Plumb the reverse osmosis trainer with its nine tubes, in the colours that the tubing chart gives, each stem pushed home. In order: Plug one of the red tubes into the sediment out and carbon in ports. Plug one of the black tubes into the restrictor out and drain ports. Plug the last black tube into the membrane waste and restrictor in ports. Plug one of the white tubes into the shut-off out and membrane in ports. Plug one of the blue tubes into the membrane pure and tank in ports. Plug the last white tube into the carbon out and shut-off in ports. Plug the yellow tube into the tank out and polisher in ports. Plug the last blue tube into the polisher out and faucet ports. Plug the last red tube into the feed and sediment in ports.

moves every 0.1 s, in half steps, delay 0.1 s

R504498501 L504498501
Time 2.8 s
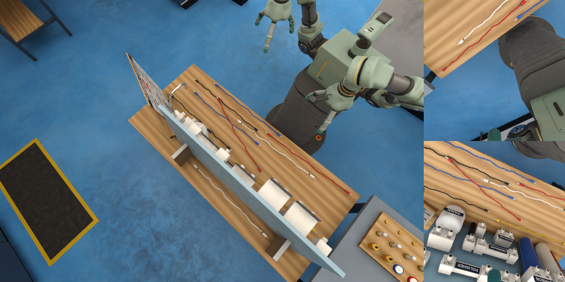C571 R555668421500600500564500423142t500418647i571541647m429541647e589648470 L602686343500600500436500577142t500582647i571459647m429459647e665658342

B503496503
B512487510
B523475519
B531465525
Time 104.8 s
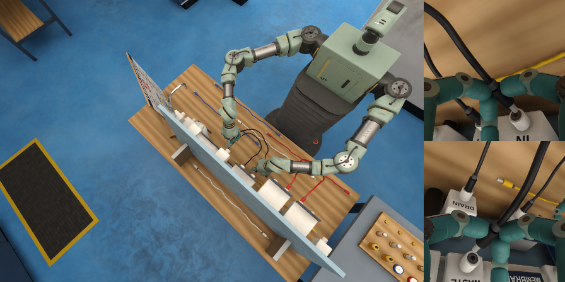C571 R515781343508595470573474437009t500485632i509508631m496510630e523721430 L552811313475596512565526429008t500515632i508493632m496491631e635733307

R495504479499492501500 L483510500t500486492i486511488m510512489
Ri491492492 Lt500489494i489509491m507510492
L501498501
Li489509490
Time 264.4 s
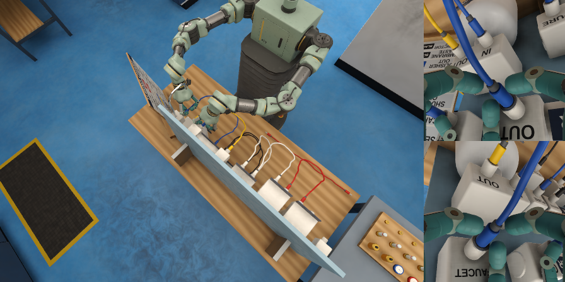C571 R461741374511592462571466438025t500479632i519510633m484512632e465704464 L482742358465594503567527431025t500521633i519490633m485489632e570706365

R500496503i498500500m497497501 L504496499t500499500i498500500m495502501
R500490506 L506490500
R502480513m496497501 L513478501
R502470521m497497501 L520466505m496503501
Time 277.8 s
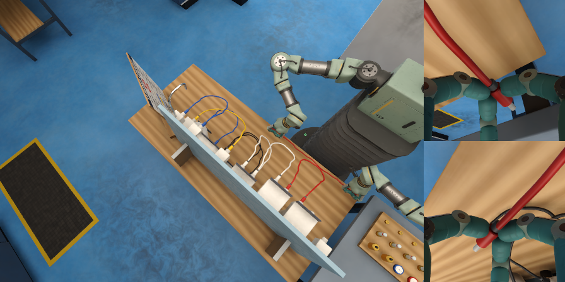C571 R581794369473596508451494413008t500486632i508508631m497510630e578716429 L678803278509596475580508560009t500515632i509492631m497491631e710716239

R514354474505460489500 L471414475503542508500
R518356470504460490500 L471412472504542507500
R525360463503460489500 L470410471503542506500
R535364453501460493500e490430459 L468408469503544506500e549454487
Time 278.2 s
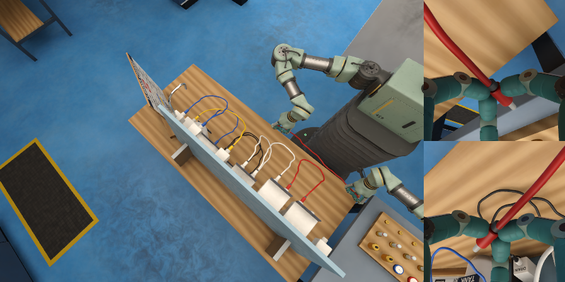C571 R582772364477597505471498404008t500486632i508508631m496510630e577707428 L673789274499597475591511540009t500515633i509492632m497491631e716707237

R543372444500458494500 L467408468503544508500
R550380431499458499500 L466412464503544508500
R557392421499458499500 L464414462503544508500
R562406410497458500500t500514492i487490489m508488490 L460420461503544508500
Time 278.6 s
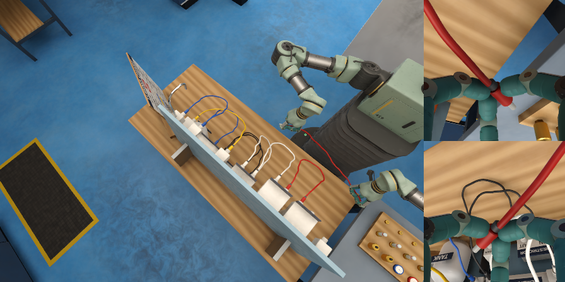C571 R588752355480598499493498400008t500486632i508508631m496510630e575695419 L667776269490597478597514518009t500515633i509492632m497491631e724701235

R566420400497460500500t500511494i490492492m505489493 L457424461503544508500
R568434390496460501500 L453430462503544508500
R565448382497462503500 L450436463502542507500
R562460376499462501500 L446444464502540507500
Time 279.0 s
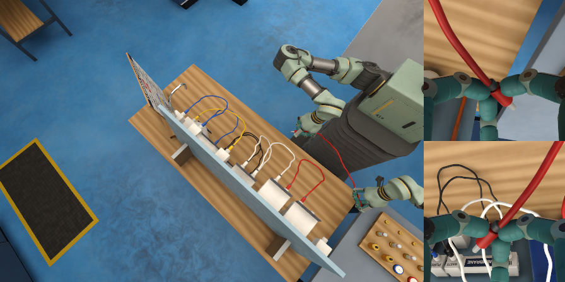C571 R598740339480598494515497401008t500486633i508508632m496510631e575686400 L660764263482597484598518495009t500515633i509492632m497491631e729698235

R559472370497462500500 L444450463503540506500
R556482368499464499500e518508361 L441456463504540507500
R552492366499464499500e524518364 L439460463503540508500
R546504366499464499500t500513492i489490490m507488491e528532368 L437464464503538508500
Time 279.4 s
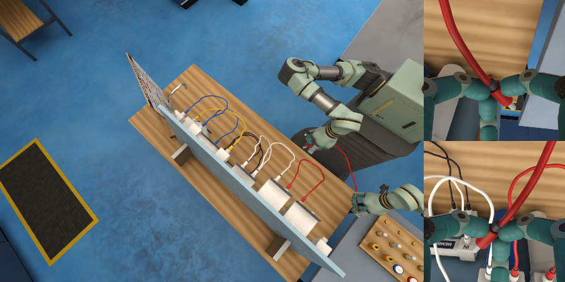C571 R606736318481598489535497406008t500486633i508508632m496510631e578684379 L650757257476596490594521474009t500515633i509492632m497491631e729699234

R540512364499462499500t500512493i490491491m506489492e529542378 L436470463502538507500
R535524364497462497500t500513492i489491490m507488491e532558384 L433474463502540507500
R528532365499462496500t500514491i487490488m509487489e535572389 L430478460502540507500
R521542367499462496500t500515490i486489487m510486488e541586392 L429484459503540508500
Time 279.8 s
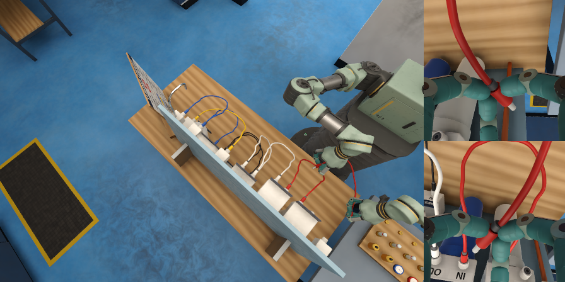C571 R612738296485598486553496415008t500486633i508508632m496510631e583691360 L640752251471596497586525455009t500515633i509492632m497491631e724701235

R512548370499464496500e547588398 L426486456503540508500
R501552373497466497500 L423492450502538507500
R491550377497468497500 L423492447502534507500
R480540400499476499500 L431496453501524504500t500488493i489509491m507511492
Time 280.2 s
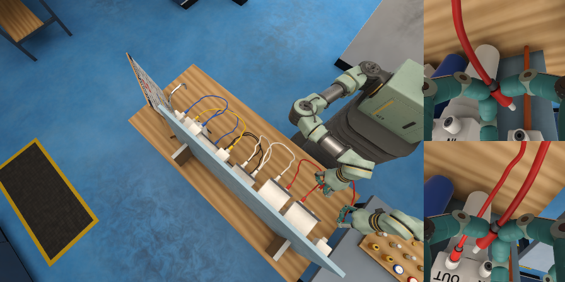C571 R614746275491598484568495427008t500486633i508508632m496510631e590703344 L627751244468594506573529438009t500515633i509492632m497491631e715705237

R476526427499484499500 L444496460501516504500t500487492i487510489m508512490
R480512458 L466498475t500485491i486511487m510513488
Lt500485490i485511486m510514487
Rt500512493i490491491m506489492 Lt500488493i489509491m506511492
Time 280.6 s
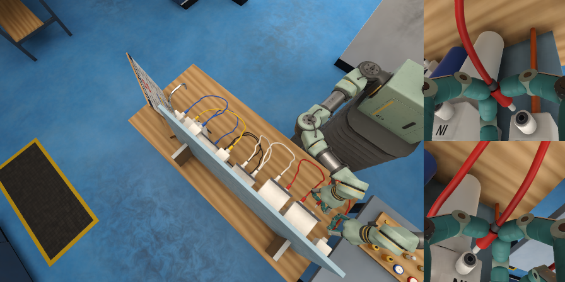C571 R611751263493598483574494434008t500486633i508508632m496510631e595708338 L619751237467594510567531432008t500514632i509492632m497491631e708707240

Li490508491
hold
hold
hold
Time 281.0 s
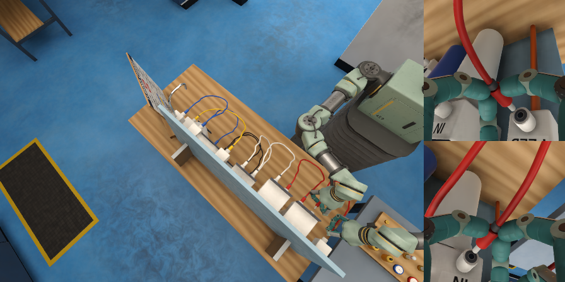C571 R611751262493598483575494434008t500486633i508508632m496510631e595708338 L618751237466594510567531432008t500514633i509492632m497490631e708707240

R500498503
R499498504 L500496506
hold
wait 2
L500496503
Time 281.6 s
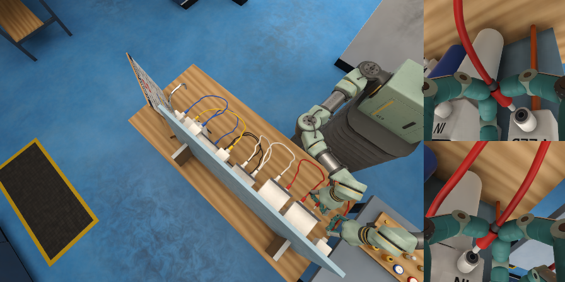C571 R610751262493598483575494434008t500486633i508508632m496510631e594708338 L618750237466594510567531432008t500514633i509492632m497490631e708707240

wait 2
R500496497501500499500 L499496496
R498496493504500496500 L497496492497498500500
R497494489 L496496487
R496496490 L494496489
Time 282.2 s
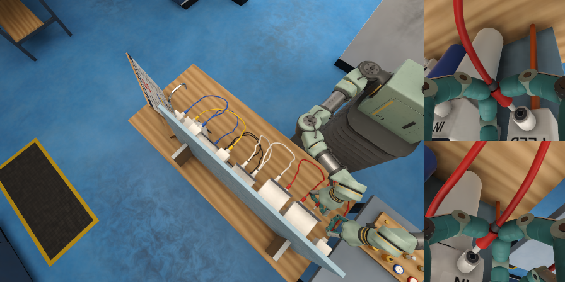C571 R610751261494598484575494434008t500486633i508508632m496510631e596708337 L618750236466594509567531432008t500514633i509492632m497490631e707707240

R493496493 L494496492
R493496496 L493496496
R493496496 L493496496
R494498494 L493498496
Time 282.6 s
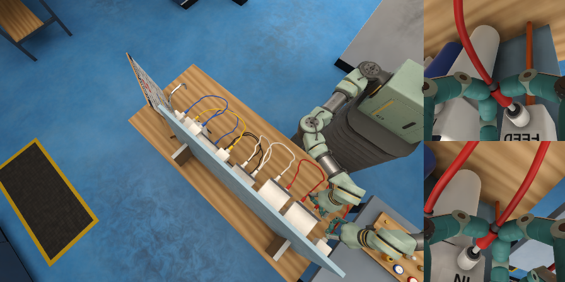C571 R609750260495599484575493434008t500486633i508508632m496510631e597708336 L617750234466594509567530432008t500514633i509492632m497490631e705706241

R496498496
hold
hold
L500496503
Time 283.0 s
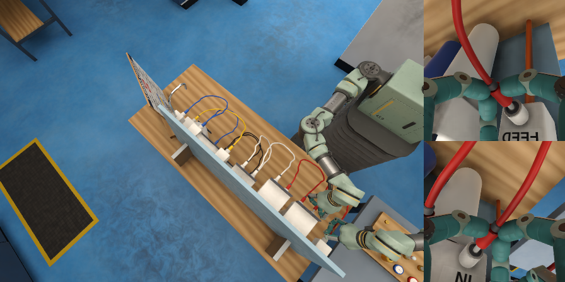C571 R608751259495599484575493434008t500486633i508508632m496510631e597708335 L616750233466594509567530432008t500514633i509492632m497490631e704707241

R500496503
hold
R499496501 L499496501
R496496499 L497496497
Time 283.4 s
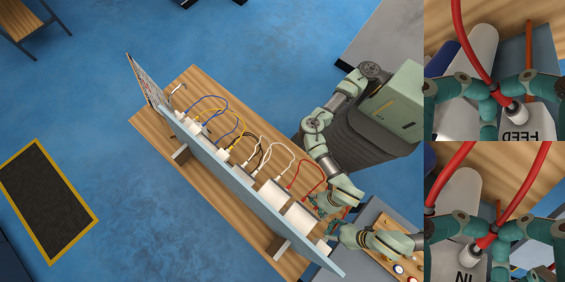C571 R608751259495599484575493434008t500486633i508508632m496510631e597708335 L616750233466594509567530432008t500514633i509492632m497491631e704707241

R490496493 L493496493
R487498490 L490496490i489509490m507511491
R486498489t500513492i488491490m507488491 L487498487499500501500t500487492i487510489m508512490
R489498489496502504500t500514491i487490488m509487489 L489498489494498506500t500485491i486511487m510513488
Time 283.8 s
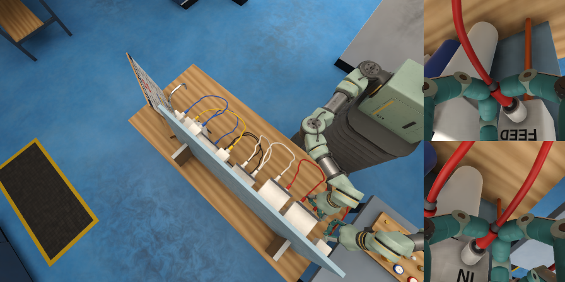C571 R607750257495599485575493434008t500486633i508508632m497510631e598708334 L614750232466594509567530432008t500515633i509492632m497491631e702707242

R490496490492502509500t500516490i485489486m510486487 L490498490490496510500t500485490i485511486m510514487
R487498490489502511500 L490498490485492513500
R486498489487502513500 L489498489485492513500t500484490i484511486
R487498490493500507500 L490498490492496509500
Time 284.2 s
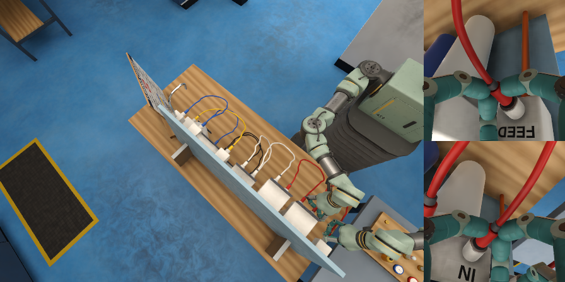C571 R606751256490598480574494433008t500486633i509507632m497509631e598709335 L613750231461592502567530433008t500515633i510493632m498491631e705708241

R490496493500500500500 L493496493499500501500
hold
R493496496
R496496501 L497496500
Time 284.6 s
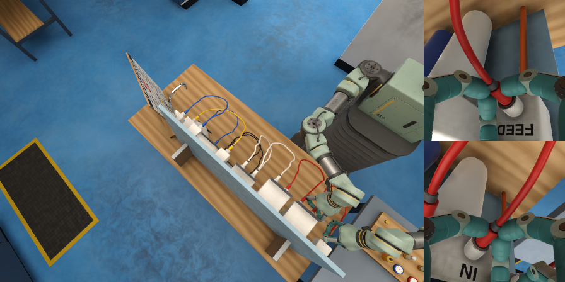C571 R606751256490598480574494433008t500486633i509507632m497509631e598709334 L613750231461592502567530432008t500515633i510493632m498491631e704708241

R499496504500500500500 L500496503500500500500
R500496506 L501496504
hold
hold
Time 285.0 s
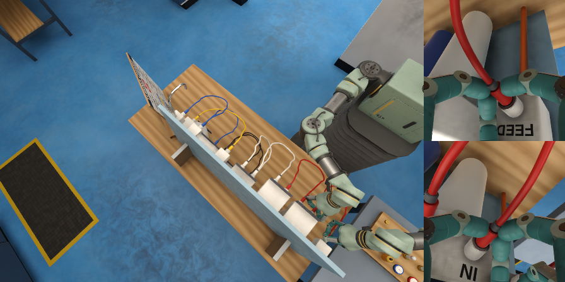C571 R606751256491598481574494433008t500486633i509507632m497509631e598709335 L613750231461592502567530433008t500515633i510493632m498491631e705708241

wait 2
Rt500514491i487490488m510491489 Lt500486491i486510488m510509489
Rt500506495i495495494m502496495 Lt500493495i494505494m501504495
Rt500498498i505500499m492501500 Lt500502499i504499499m491498500
Rt500494500i509502501m488503502 Lt500505500i508498501m487496502
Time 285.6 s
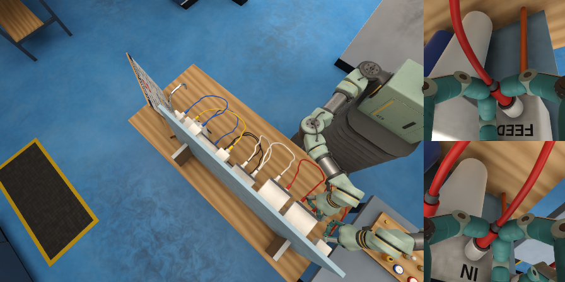C571 R606751256490598481574494433009t500485632i509508631m496510630e597709335 L613750231461592502567530433010t500515633i510492631m496490630e706708241

Rt500494500i510502501m487503502 Lt500506500i509498501m486496502
Rt500495501i509502502m487503503 L501498504i508498501m490500502
Rt500499500i503501501m489500502 Lt500502500i503499501m495502501
Ri500500501m491498501 Lt500499500i500499500m498503501
